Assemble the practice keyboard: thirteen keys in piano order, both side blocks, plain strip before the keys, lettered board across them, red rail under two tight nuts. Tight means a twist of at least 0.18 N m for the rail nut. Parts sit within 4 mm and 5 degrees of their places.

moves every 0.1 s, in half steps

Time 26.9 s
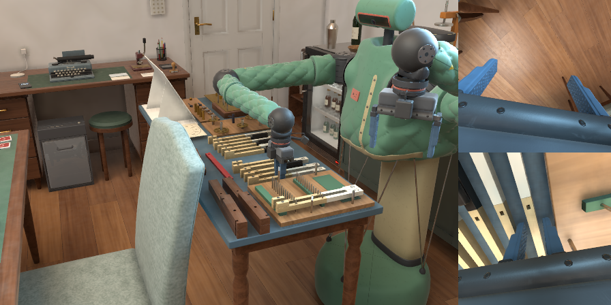C524 R541685615500600500535500406023e496626733 L593602482500600500587500451110e701602517

hold
hold
hold
hold
R501484503
R501466503
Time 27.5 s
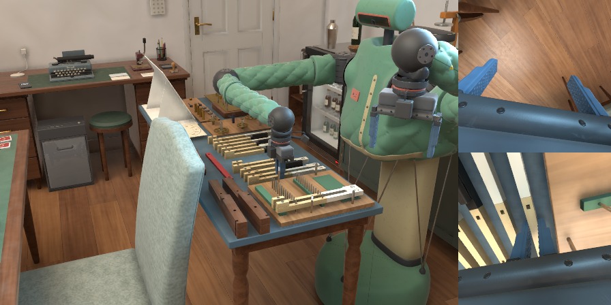C524 R541683615500600500535500406012e496625733 L593602482500600500587500451110e701602517

R501440503
R502422501
R505422494
R508432479
R518454451
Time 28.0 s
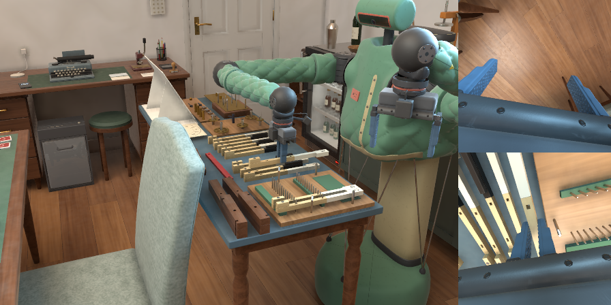C524 R543665612500600500535500406012e496616730 L593602482500600500587500451110e701602517

R527470422
R533484405
R536492399
R535498401
R534500403
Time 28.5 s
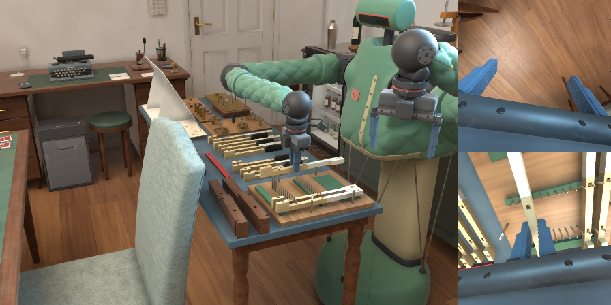C524 R551662585500600501535501406012e505613705 L593602482500600500587500451110e701602517

R530506410
R527514422
R517520453
R509522482
R501512498
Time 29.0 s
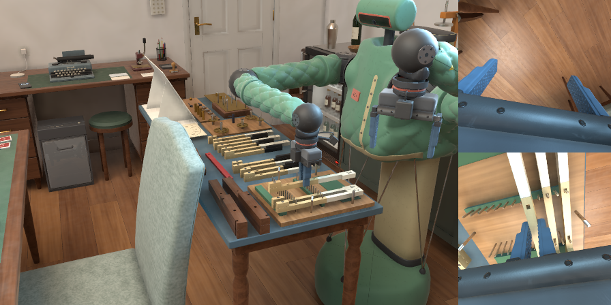C524 R556668570500600500535500406012e513615690 L593602482500600500587500451110e701602517

hold
hold
hold
R502498501
R502500501
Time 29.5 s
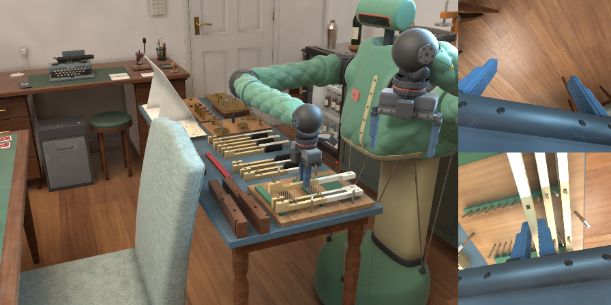C524 R556668570500600500535500406012e513615690 L593602482500600500587500451110e701602517

R501502503
R501502503
R501504503
R501506503
R501508503
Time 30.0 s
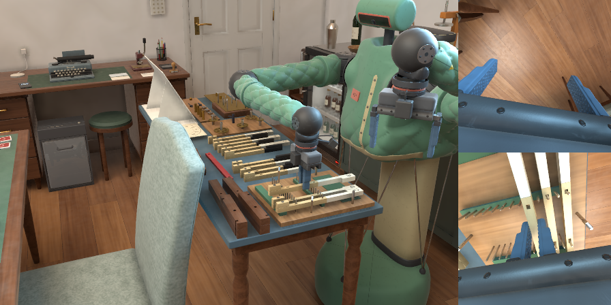C524 R556670570500600500535500406012e513616690 L593602482500600500587500451110e701602517

R501506503501498498500
R503506504502498496500
R503506504500500496500
R503508504500500496500
R501508503
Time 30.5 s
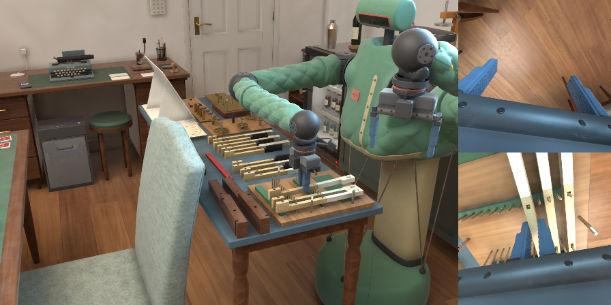C524 R556673570503600501536500407012e513619690 L593602482500600500587500451110e701602517

R501506503
R501506503
R501506503
R501506503499500502500
R502506501
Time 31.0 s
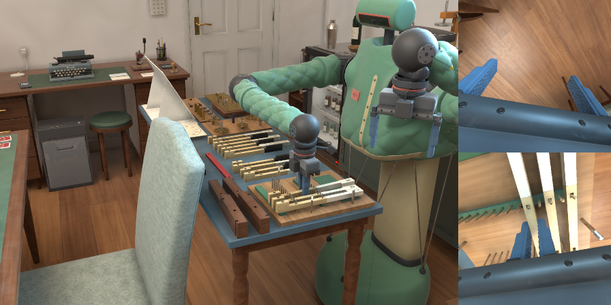C524 R556675570503600501536500407012e513620690 L593602482500600500587500451110e701602517

R502506501498500504500
R501506503497502505500
hold
hold
hold
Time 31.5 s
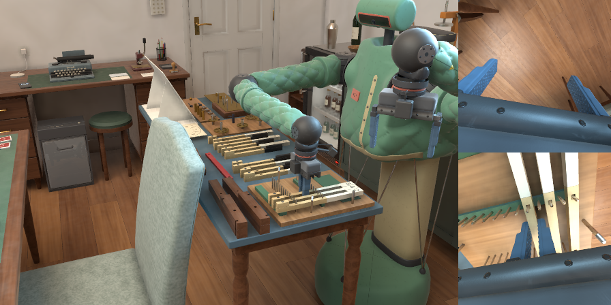C524 R556677570500600500535500406012e513620690 L593602482500600500587500451110e701602517

R501496503500500500514
R501496503500500500505
hold
hold
R502498501
